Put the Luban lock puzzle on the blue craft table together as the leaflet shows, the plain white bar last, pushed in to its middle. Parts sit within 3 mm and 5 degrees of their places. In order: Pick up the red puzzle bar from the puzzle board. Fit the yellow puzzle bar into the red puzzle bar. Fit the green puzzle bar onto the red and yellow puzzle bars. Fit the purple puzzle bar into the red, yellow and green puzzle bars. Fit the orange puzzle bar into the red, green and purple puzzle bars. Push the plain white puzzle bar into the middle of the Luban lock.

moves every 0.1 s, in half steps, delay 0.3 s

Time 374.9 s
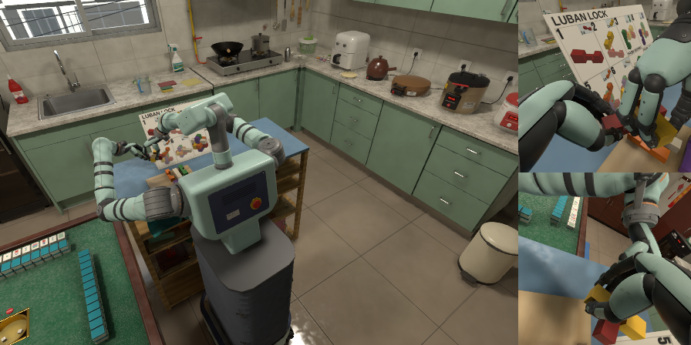C538 R373691521499599484400498493021t514522605i519555606m503556605e468661548 L361694528565576505508499400016t514476604i520449605m504448605e352699443

Rt499496500i499504500m500503500
R503496500t499499500
R503490500499500502500
R504484501
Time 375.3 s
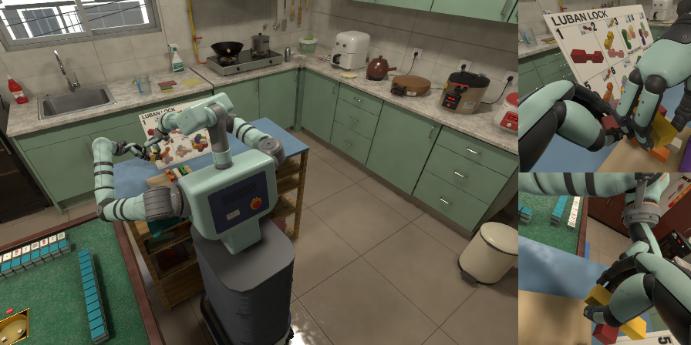C538 R374691521499599484400498493033t514516604i518561605m503562605e468661548 L361694528565576505508499400016t514476604i520449605m504448605e352699443

R505474504
R505464507
R515458516500498500500
R529456527498494499500
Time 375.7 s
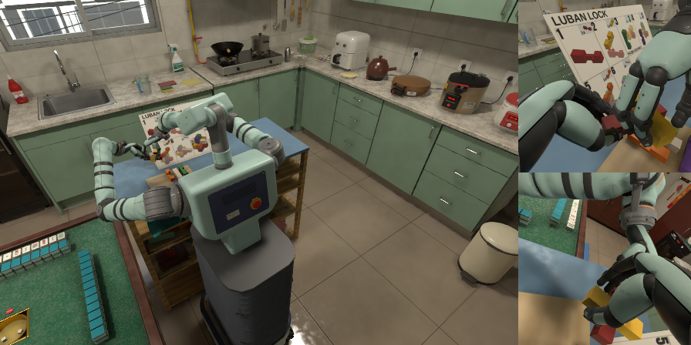C538 R374689521498599484400497493033t513516604i518562605m503562605e468661548 L361694529565576505508499400016t514476604i520449605m504448605e352699443

R551474548498486499500
R567500570498480499500
R563530580497474497500 L503496500
R549556578497470497500
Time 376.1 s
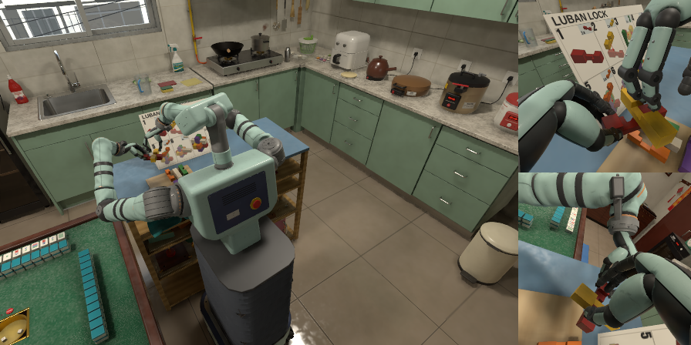C538 R378681526499599483401497489033t513516604i518562605m503562605e470657550 L361694528565576505508499400016t514476604i520449605m504448605e352699443

R531578568497470497500
R517594557498470496500
R508600543500468497500
R504598532500470497500
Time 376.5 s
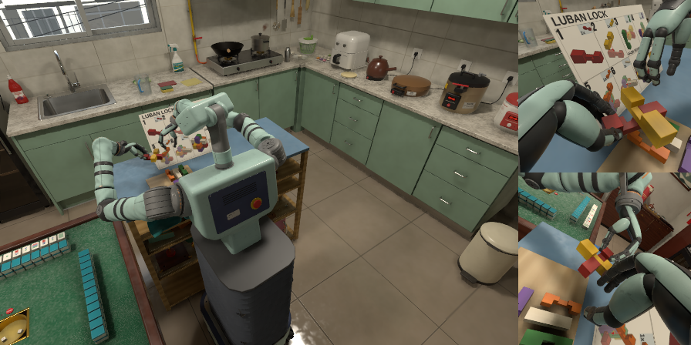C538 R390690543504598482405498470033t513516604i518562605m503562605e480665555 L361694529565576505508499400016t514476604i520449605m504448605e352699443

R504572520500478497500
R506542508501486498500
R506518502
R504502498500498500500
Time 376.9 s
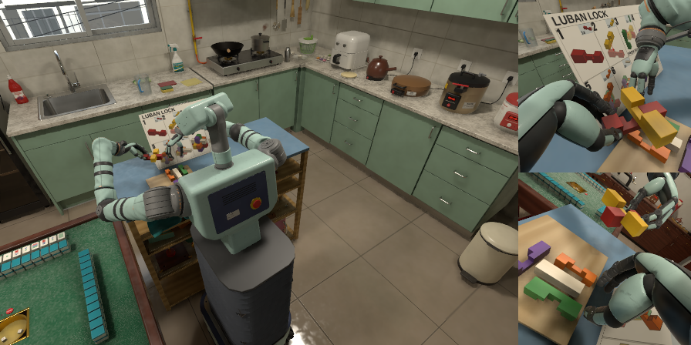C538 R391712552510598481414499449033t513516604i518562605m503562605e475676552 L361694528565576505508499400016t514476604i520449605m504448605e352699443

hold
hold
R504514498
R505530497503500500500
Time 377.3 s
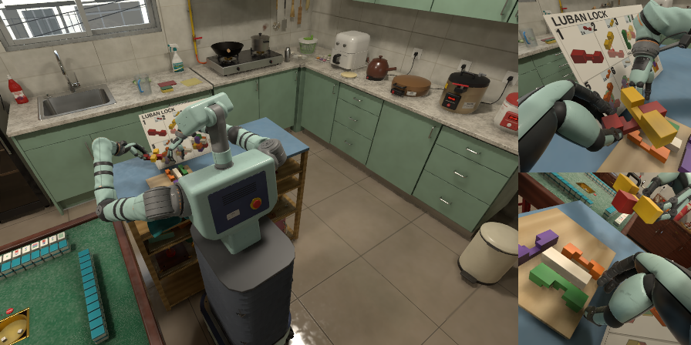C538 R391716553511598482417499445033t513516604i518562605m503562605e472678549 L361694528565576505508499400016t514476604i520449605m504448605e352699443

R505534494
R505530494
R508522491
R510512488
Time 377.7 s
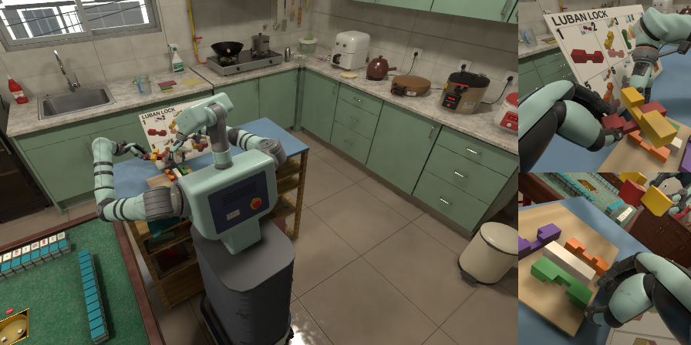C538 R392722553512598483417500445033t513516604i518562605m503562605e472681549 L361694528565576505508499400016t514476604i520449605m504448605e352699443

R513504485
R513500485
hold
R505498497
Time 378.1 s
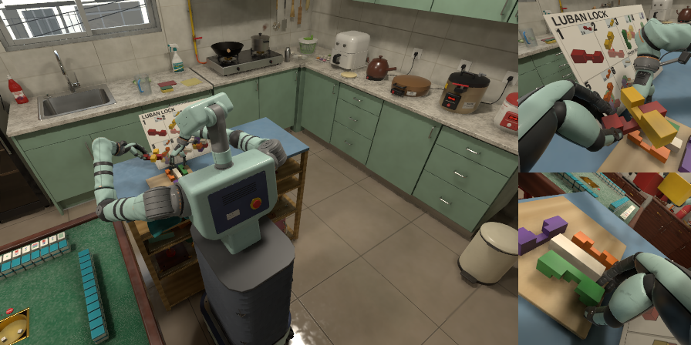C538 R393726550512598483417500445033t513516604i518562605m503562605e475685550 L361694528565576505508499400016t514476604i520449605m504448605e352699443

hold
R504496498
Rt500502501i500497500m500498501
Rt500504501i500494500m500496501
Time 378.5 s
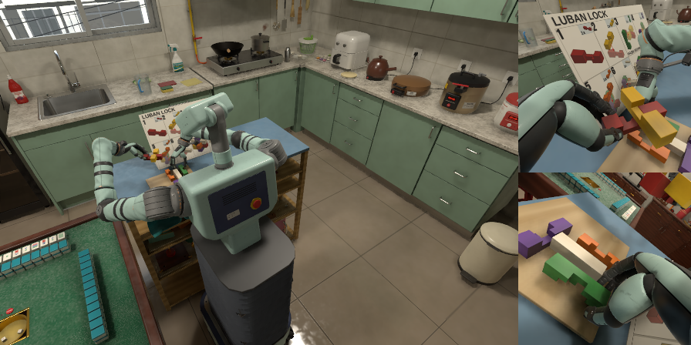C538 R394726550512598483417500445033t513516604i518562605m503562605e476685550 L361694528565576505508499400016t514476604i520449605m504448605e352699443

Rt500505500m500495500
Rt500506500i500494500m500494500
Rt500506500i500494500m500494500
Ri500494500m500494500
Rt500499500i499499500m500494500
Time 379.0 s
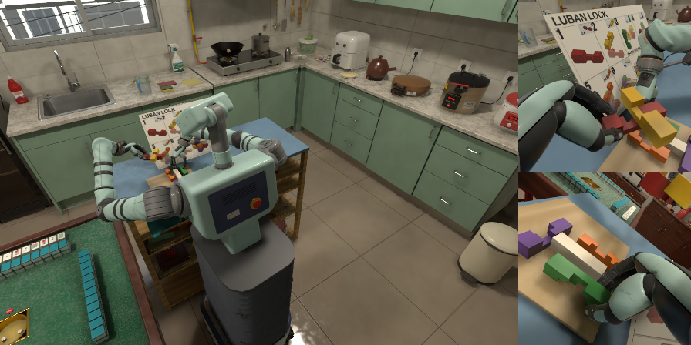C538 R394726550512598483417500445024t513520605i518556606m503557606e476685550 L361694528565576505508499400016t514476604i520449605m504448605e352699443

Rt501514496i499491497m500495498
Rt502528489i499483493m501492496
Rt504537482i499477489m501490494
Rm501489494
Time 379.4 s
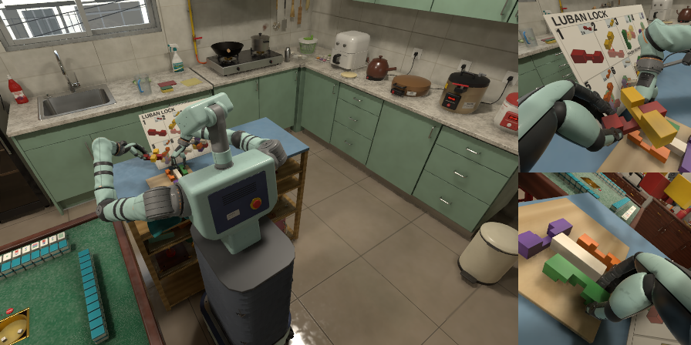C538 R394726549512598483417500445019t513521605i518553606m503552606e476685550 L361694528565576505508499400016t514476604i520449605m504448605e352699443

Rt506535483i498476489m500487494
hold
hold
Rt504535483
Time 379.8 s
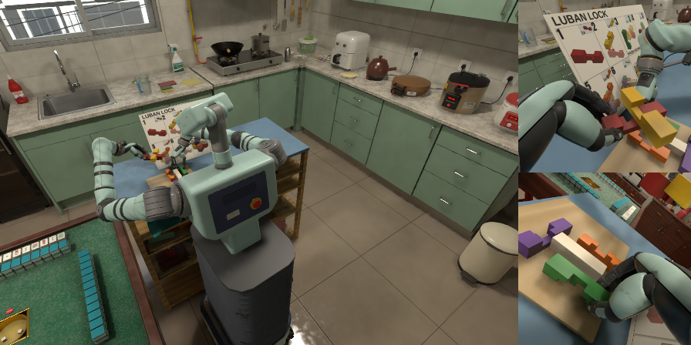C538 R394726550512598483417500445015t513524604i517552605m504552605e476685550 L361694528565576505508499400016t514476604i520449605m504448605e352699443

Rt503535483
Rt502535483
hold
hold
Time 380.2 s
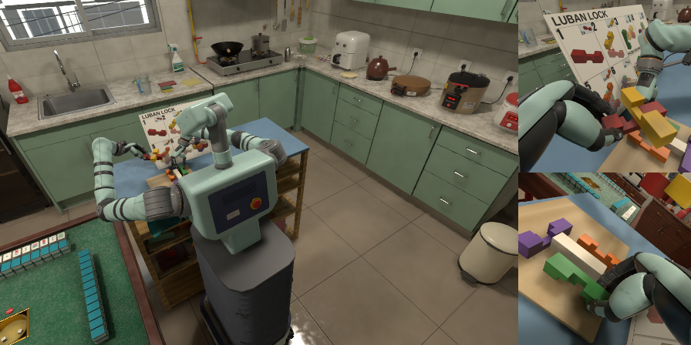C538 R394726550512598483417500445015t514524605i519552606m502552605e476685550 L361694528565576505508499400016t514476604i520449605m504448605e352699443

hold
hold
R503484497
R503466497502500501500
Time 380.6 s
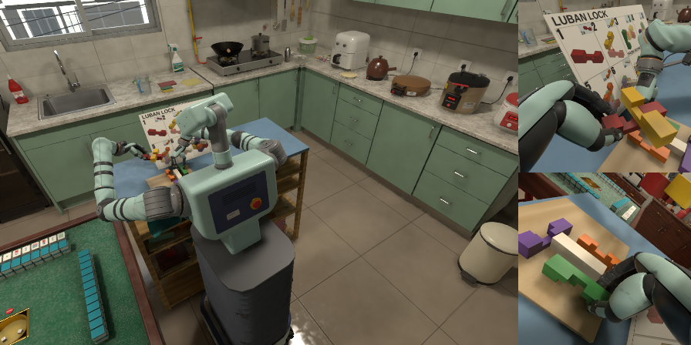C538 R394726549512598483417500445015t513524604i519552606m502552605e476685550 L361694528565576505508499400016t514476604i520449605m504448605e352699443

R508440494509504505500
R514418486518506507500
R519404472531508510500
R516400456541510514500
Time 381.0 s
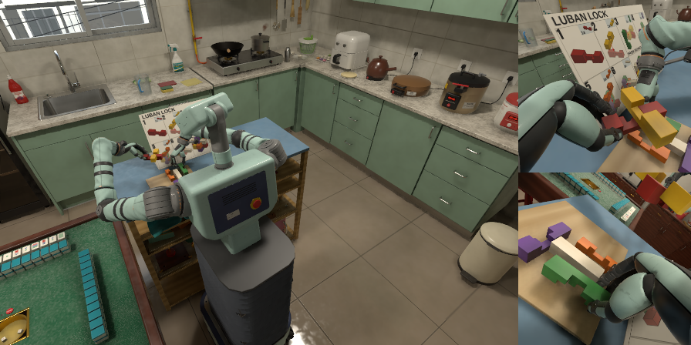C538 R394723549511598483417500445015t512524604i519552606m502552605e476684551 L361694528565576505508499400016t514476604i520449605m504448605e352699443

R510408442545512518500
R500422432545512518500
R490438426547512516500
R482450422547512516500
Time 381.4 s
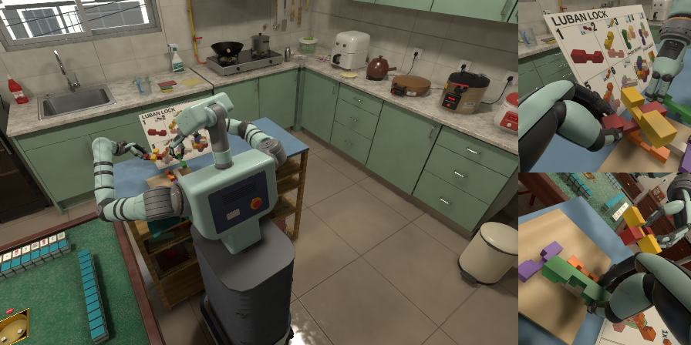C538 R396701543502599510412506452015t512524604i519552606m502552605e486671558 L361694528565576505508499400016t514476604i520449605m504448605e352699443

R476462417545512518500
R471474417545514518500
R467484422548514517500
R463490426548512517500
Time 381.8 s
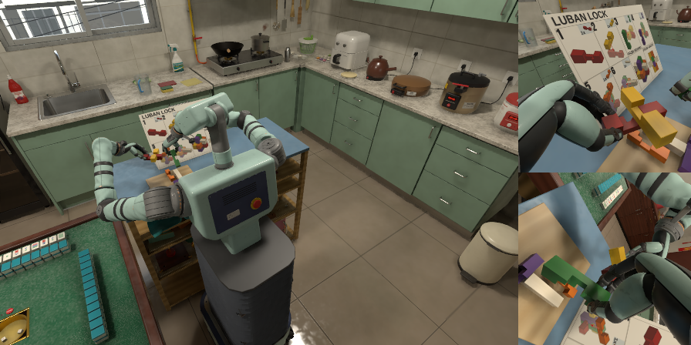C538 R394689530493591541408510462015t512524604i519552606m502552605e481660556 L361694528565576505508499400016t514476604i520449605m504448605e352699443

R458496435547512519500
R456500447547512519500
R456502460548512517500
R457504476547512516500
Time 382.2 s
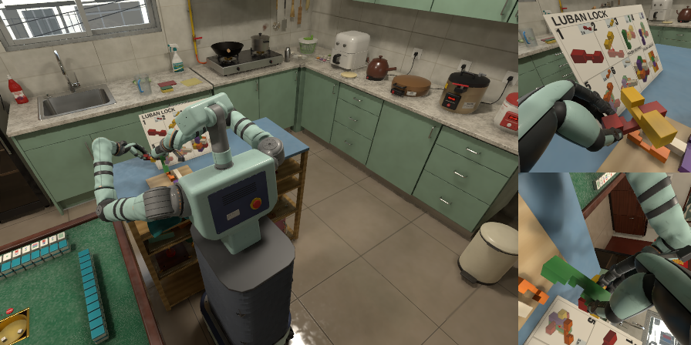C538 R384685512488565575403508477015t512524604i519551606m502552605e458648538 L361694528565576505508499400016t514476604i520449605m504448605e352699443

R462502492541512517500
R471498504535510514500e472528455
R485498508520506507500e487526481
R498500506507502504500e495510493
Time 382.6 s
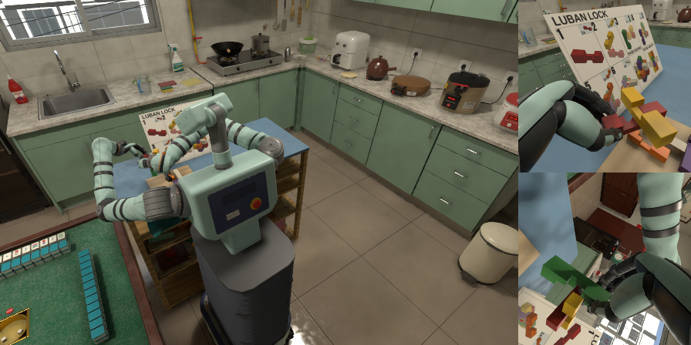C538 R373685505489533594401502488015t512524604i519551606m502552605e446649521 L361694528565576505508499400016t514476604i520449605m504448605e352699443

hold
hold
hold
hold
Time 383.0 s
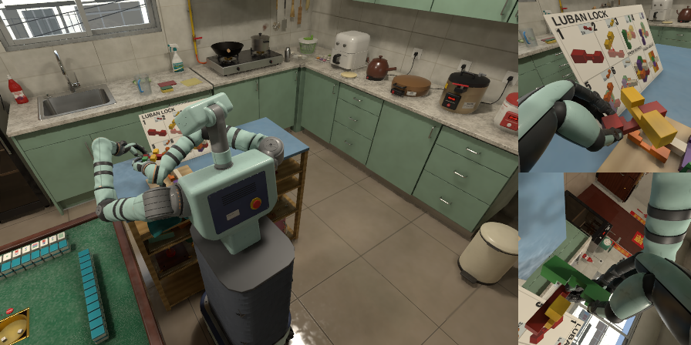C538 R370685507491520598400497492015t512524604i519551606m502552605e444651518 L361694528565576505508499400016t514476604i520449605m504448605e353699443

R502496513497500500500
R502496525496500502500
R504496532495500503500
R504494532495500503500
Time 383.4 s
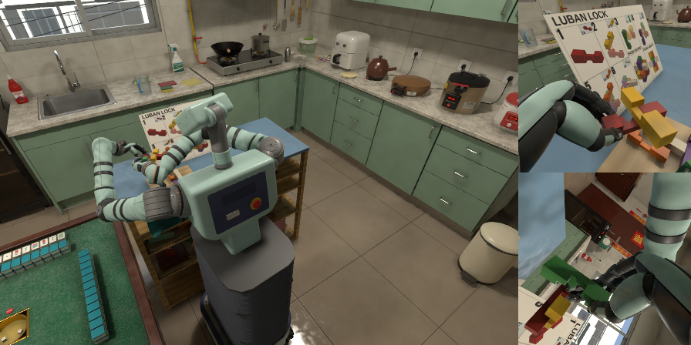C538 R370685507491520598400497492015t512524604i519551606m502552605e444651518 L361694528565576505508499400016t514476604i520449605m504448605e352699443

R505496528
R506496521
R505496510
hold
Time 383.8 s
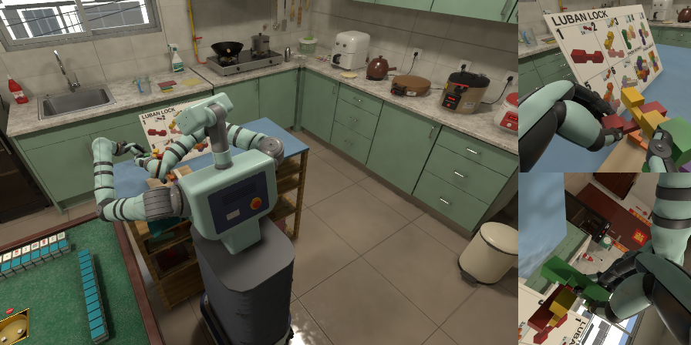C538 R370684515491524597400495492015t512524604i519551606m502552605e447651524 L361694528565576505508499400016t514476604i520449605m504448605e352699443

hold
R504498501
hold
R505498504
R502498507
R502496513
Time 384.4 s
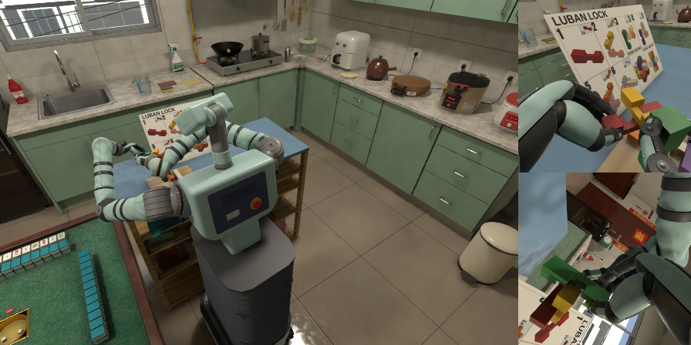C538 R370685516491524597400495492015t512524604i519551606m502552606e448651525 L361694528565576505508499400016t514476604i520449605m504448605e352699443

R501496517502500501500
R501496517
R503496515502498501500
R503496508
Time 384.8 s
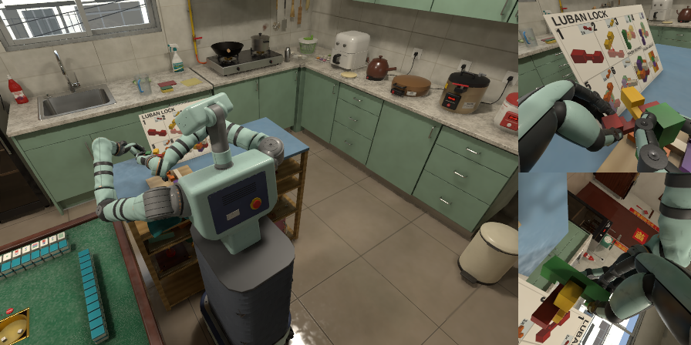C538 R370685518491524597400495492015t512524604i519551606m502552606e449651526 L361694528565576505508499400016t514476604i520449605m504448605e353699443

R503496503
hold
hold
R504498498502502501500
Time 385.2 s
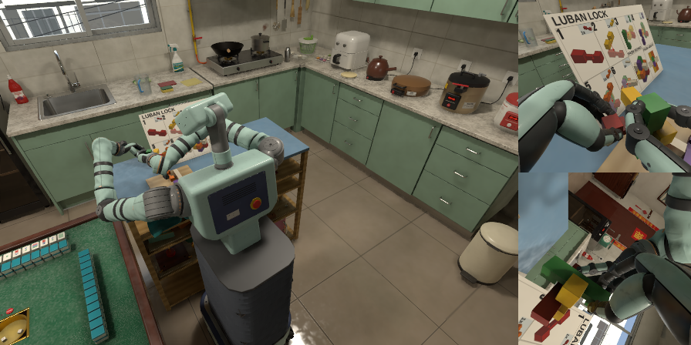C538 R370685521490523597401494491015t512524604i519551606m502552606e449650527 L361694528565576505508499400016t514476604i520449605m504448605e352699443

hold
R503498503
R502496507
R503496508
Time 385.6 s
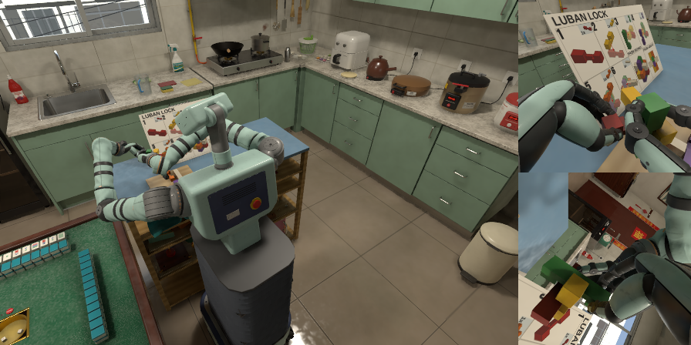C538 R370685521491522597401494492015t512524604i519551606m502552606e449651527 L361694528565576505508499400016t514476604i520449605m504448605e352699443

R505496510
R505496510
R505496507
R506498505
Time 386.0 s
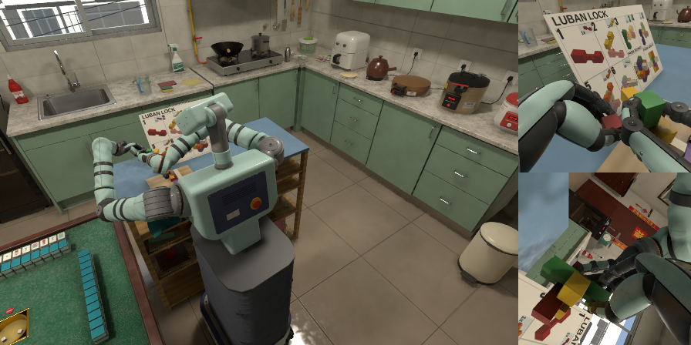C538 R370685523491522597401494492015t512524604i519551606m502552606e450650528 L361694528565576505508499400016t514476604i520449605m504448605e352699443

hold
R504496501
hold
hold
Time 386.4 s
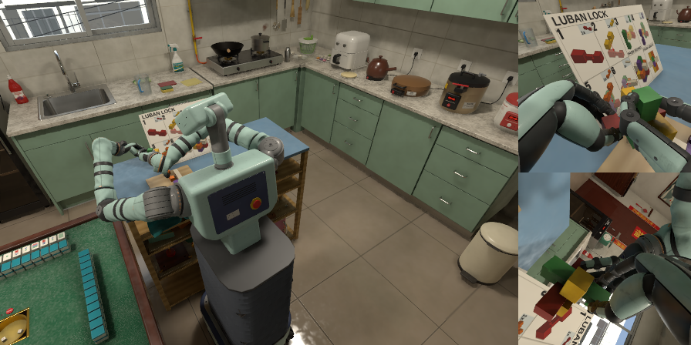C538 R370685524491522597401494492015t512524604i519551606m502552606e451650529 L361694528565576505508499400016t514476604i520449605m504448605e352699443

Rt505527489i498482493m501490496
Rt502510498i499494498m500497499
Rt500499500i499500500m500501500
R504496498497500500500t499499500i499501500
Rt499499500i500502500m500502500
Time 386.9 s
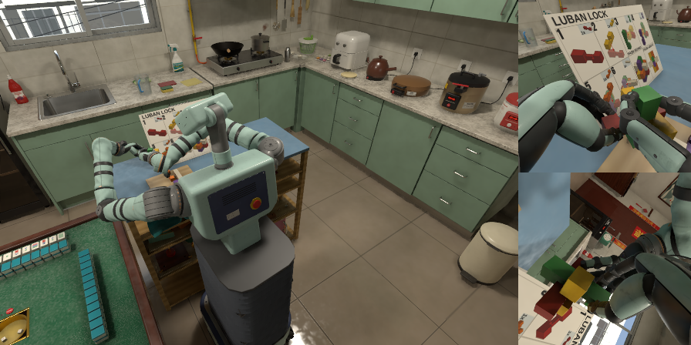C538 R370685524491522597401494492016t513524605i520552606m502552606e451650529 L361694528565576505508499400016t514476604i520449605m504448605e352699443

Rt500499500i500502500m500502500
Rt500496499i500506499m500505499
Rt500494499i499508499m501507499
Rt501496500
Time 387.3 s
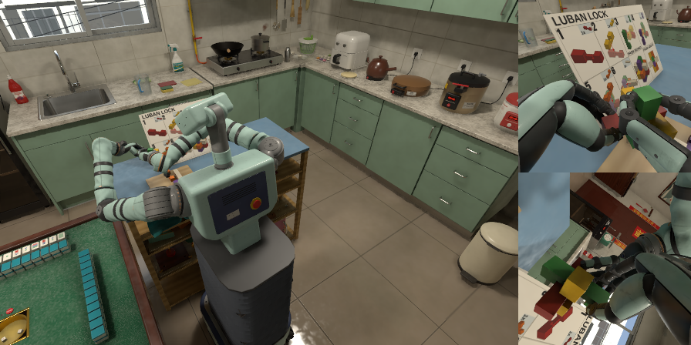C538 R370685524491523597401494492021t512521605i519554606m502555606e451650529 L361694528565576505508499400016t514476604i520449605m504448605e352699443

Rt501499500i499503500
hold
R504496493
R505494485
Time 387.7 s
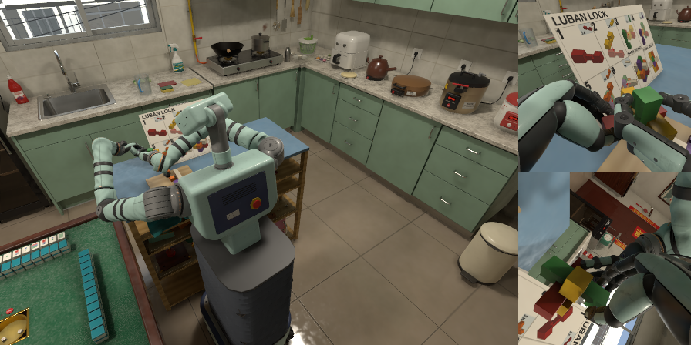C538 R370685524491523597401494492033t512516604i518561605m503561605e451650529 L361694528565576505508499400016t514476604i520449605m504448605e352699443

R506490471
R511486459e488494480
R519486459490504505500
R530486465481508510500 L504496498
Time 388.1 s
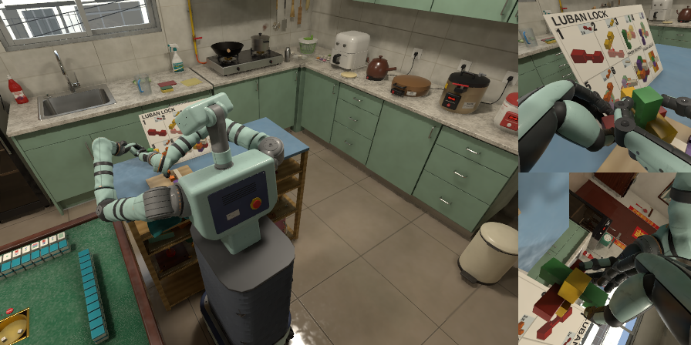C538 R370684523491523597401494492032t513517604i518561605m503562605e450650529 L361694528565576505508499400016t514476604i520449605m504448605e352699443

R539492478469512515500
R548496493460516519500 L504496501501500498500
R551502502456518521500
R549508505455518522500e523516535
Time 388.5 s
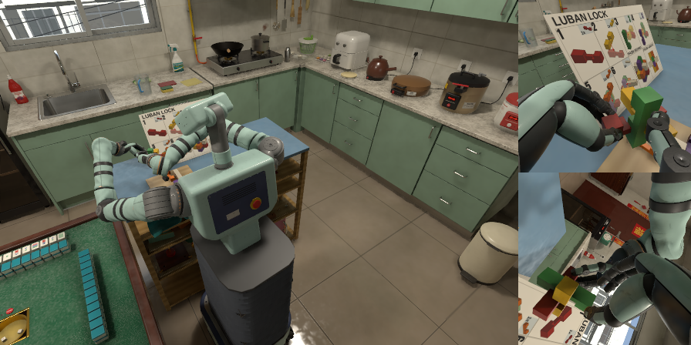C538 R375682514493533594401488496032t513517604i518561605m503562605e449651528 L361694528565576505508499400016t514476604i520449605m504448605e353699443

R543514508455518522500
R541518511453518521500 L501496498500500497500
R540522515453518521500
R537526518455520519500
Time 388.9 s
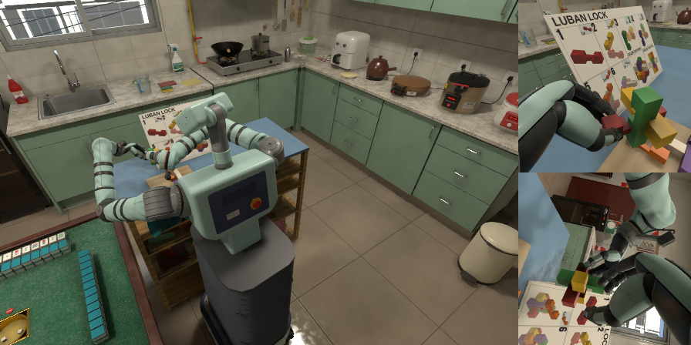C538 R385685514496561579405474515032t513517604i518561605m503562605e455655535 L361694529566575505508500400016t514476604i520449605m504448605e353699443

R536530520455518519500 L504498498
R536530520456518521500
R534534521456518521500
R533536523455518519500 L503496500501500498500
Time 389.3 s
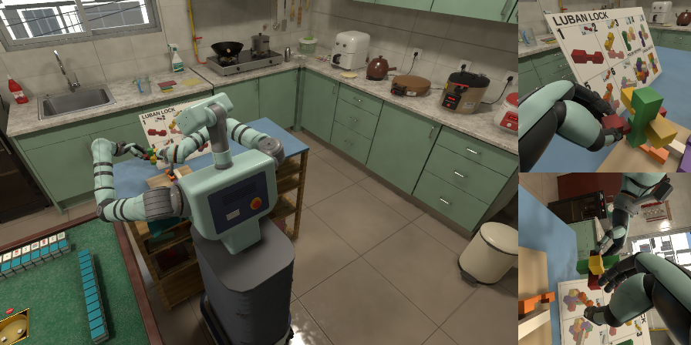C538 R392691516493584554413469538032t513517604i518561605m503562605e463661544 L361694528567574505508499400016t514476604i520449605m504448605e353699443

R532538524453518521500
R532540524455516522500
R533540523456516521500
R536538523456518521500 L503496497500500497500
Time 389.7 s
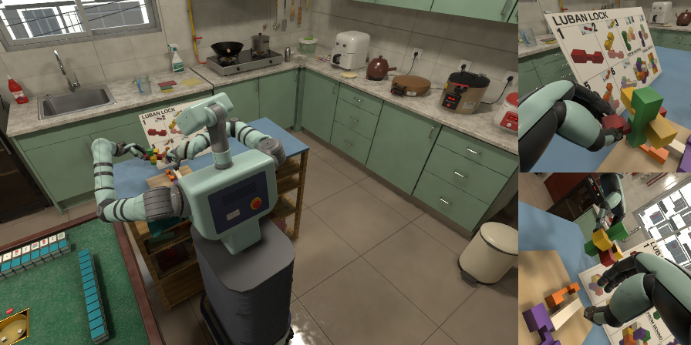C538 R399700520484596524424473559032t513517604i518561605m503562605e476673553 L361694528567574506508500400016t514476604i520449605m504448605e353700443

R536538523456518521500
R536538520456516521500 L503498500
R533532517460514519500
R528524513469512515500
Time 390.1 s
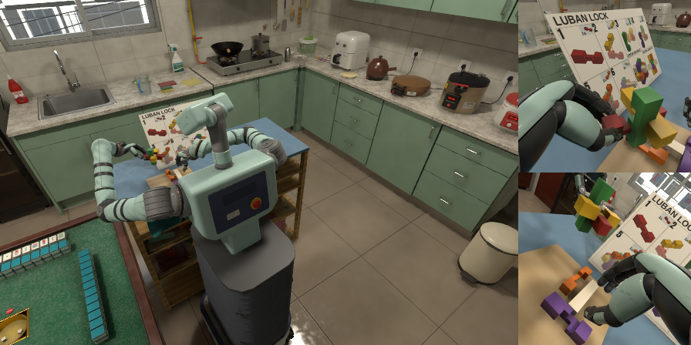C538 R406709525469595493437485576032t513517604i518561605m503562605e493687557 L361694528568573506508500400016t514476604i520449605m504448605e353700443

R518512507481508510500
R507504501492504503500
hold
hold
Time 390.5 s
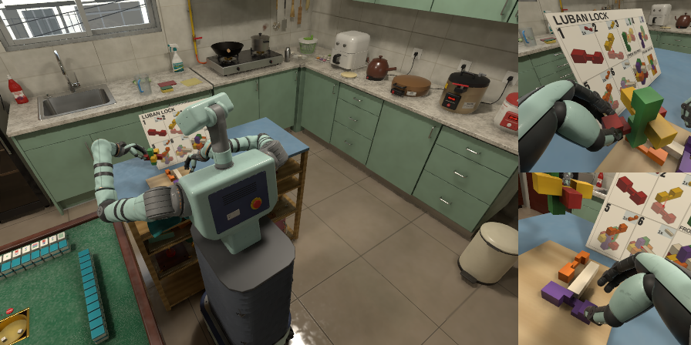C538 R411716528456585473446499584032t513517604i518561605m503562605e507695556 L361694529568573506508500400016t514476604i520449605m504448605e353700443

hold
hold
R500510497t500497500i500503500m500503500
R495524493
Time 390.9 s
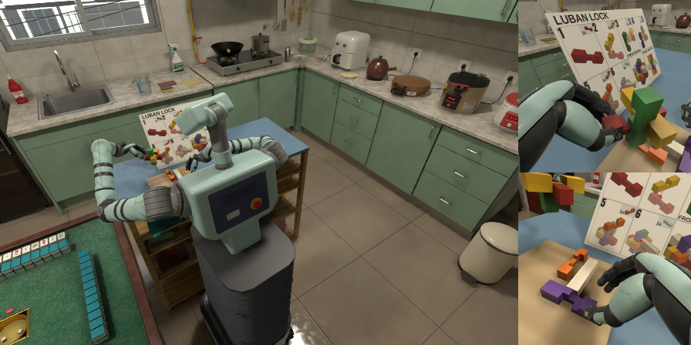C538 R411716528455585471447500585032t513517604i518561605m503562605e507696556 L361694528568573505508500400016t514476604i520449605m504448605e353700443

R492528494
R492528494
R495526493
R498520496
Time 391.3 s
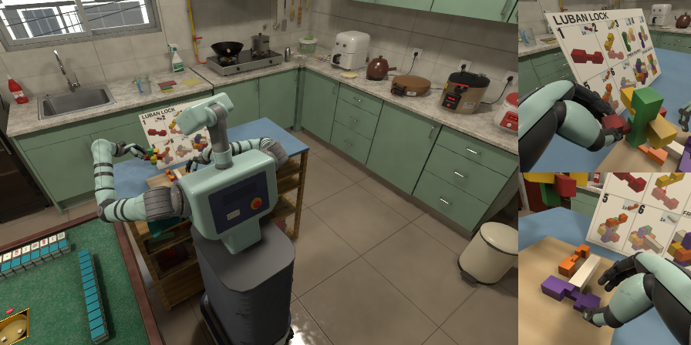C538 R410721527455585471446500584037t513514604i518564605m503565605e507699555 L361694529568573505508500400016t514476604i520449605m504448605e353700443

hold
R503500497
R501498498
hold
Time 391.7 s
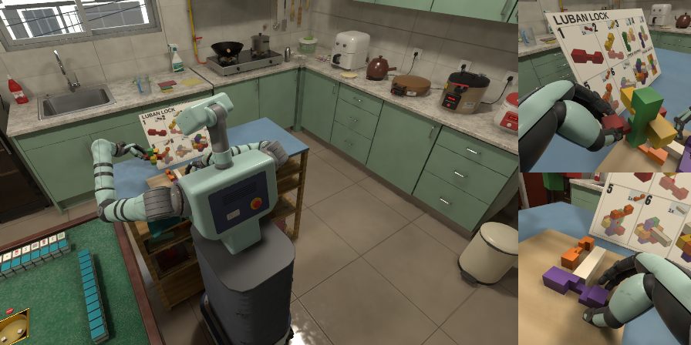C538 R409726526455585471446500584038t513514604i518564605m503565605e507702553 L361694528568573505508500400016t514476604i520449605m504448605e353700443

Rt500504500i500498500m500498500
Rt500506500i500495500m500496500
hold
Rt500504500i500495500m500496500
Rt500504500i500495500m500496500
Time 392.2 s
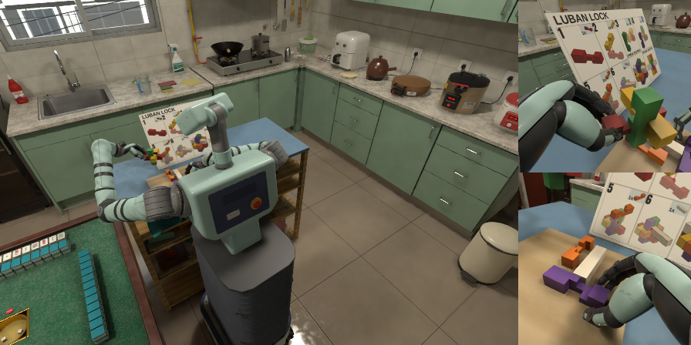C538 R409726526455585471446500584033t513517604i518562605m503563605e507702553 L361694528568573505508500400016t514476604i520449605m504448605e353700443

Ri500495500m500496500
Rt500504500i500495500m500496500
Rt500504500i500495500m500496500
Rt500499500i499500500m500496500
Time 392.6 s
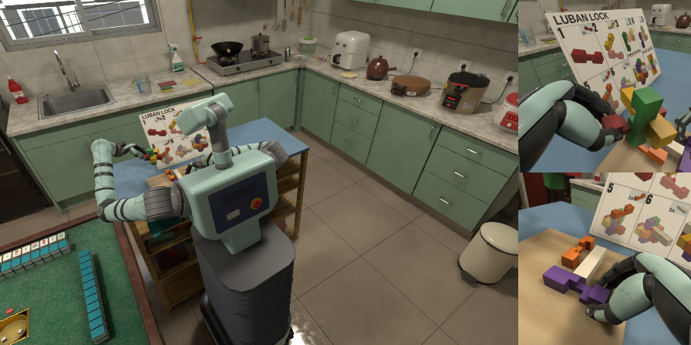C538 R409726526455585471446500584023t513522604i518556605m503558605e507702553 L361694528568573506508500400016t514476604i520449605m504448605e353700443

Ri500501500m500496501
Rt500502499i500498499m500501500
Rt501516496i500490497m500498499
Rt502526491i499483494m500494497
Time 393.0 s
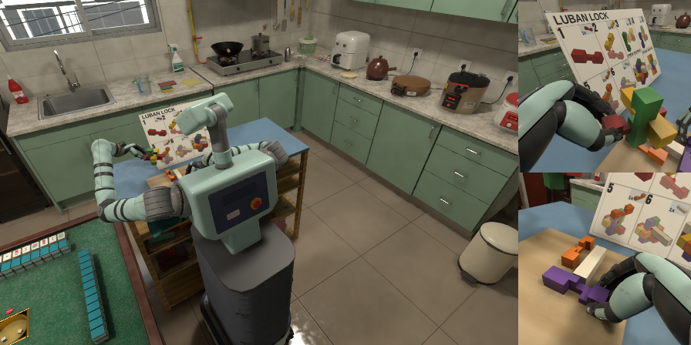C538 R409726526455585471446500584021t513521605i517555606m503554605e507702553 L361694528568573506508500400016t514476604i520449605m504448605e353700443

Rt503526490i499483494m500492497
Ri499483494
Rt505524491
Rm501492497
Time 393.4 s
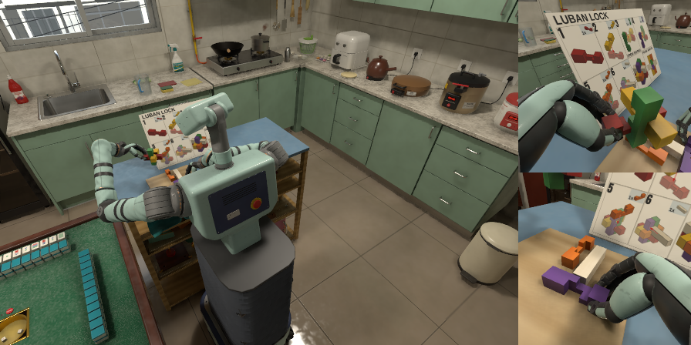C538 R409726526455585471446500584016t512525604i517553605m503554605e507702553 L361694528568573506508500400016t514476604i520449605m504448605e353700443

Ri500482493
Rm501493497
Rt502524490
Rt501524490
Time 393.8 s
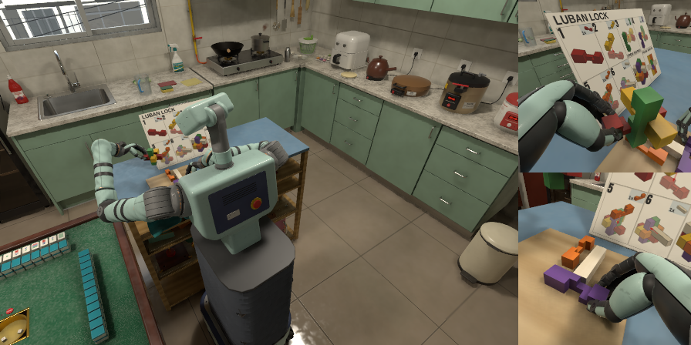C538 R409726526455585471446500584016t514525604i517553605m503554605e507702553 L361694528568573505508500400016t514476604i520449605m504448605e353700443

hold
hold
hold
hold
